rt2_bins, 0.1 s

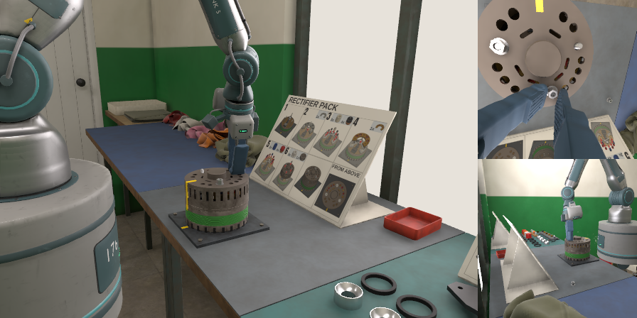R 414 245 133, -3 26 -97, -8 96 26, 17. Camera 328 -632 399, 10 96 -27, 99 -11 0

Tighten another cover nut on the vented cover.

0 128 128 128 128 128 142 208
